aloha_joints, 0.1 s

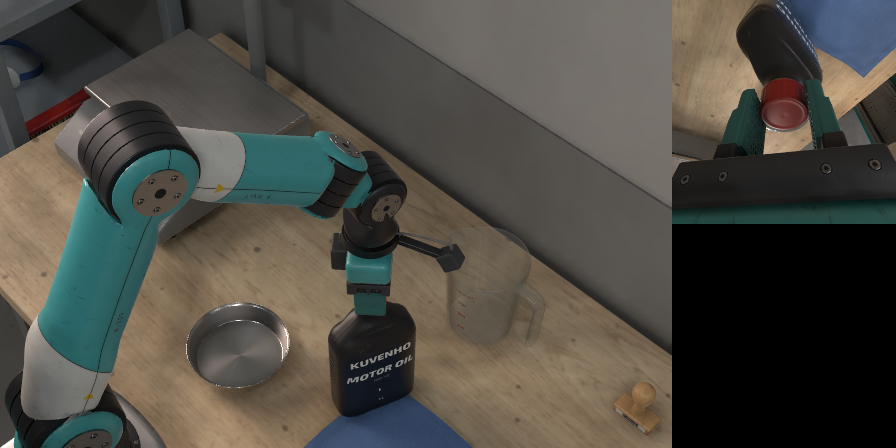R joints 12 18 113 2 48 -145, 622 -191 234, 0 -3 -100, -75 -66 2, 39. Torso joints 780. Camera 35 -784 1317, 44 49 -75, 73 -68 -2
[0.208, 0.322, 1.973, 0.041, 0.844, -2.536, 0.41, 0.780]

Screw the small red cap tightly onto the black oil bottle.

[0.208, 0.330, 1.979, 0.040, 0.831, -2.535, 0.30, 0.780]
